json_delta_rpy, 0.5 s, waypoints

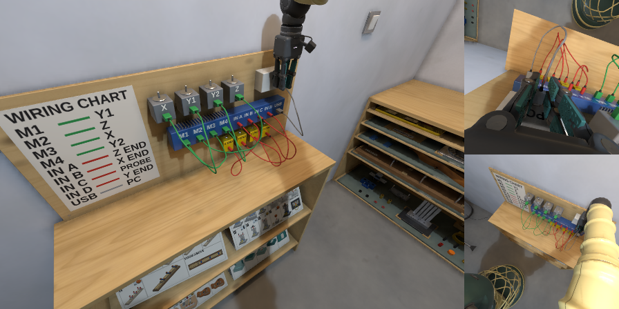R 784 -450 1114, 0 0 -100, 0 100 0, 19. Camera 278 96 1387, 64 -42 -64, -55 -84 1

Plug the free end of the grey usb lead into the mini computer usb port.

{"arm": {"position": {"x": 5.7, "y": -0.6, "z": -0.2}, "rotation": {"roll": 0.0, "pitch": -0.1, "yaw": -0.5}, "grip": 0.00}}
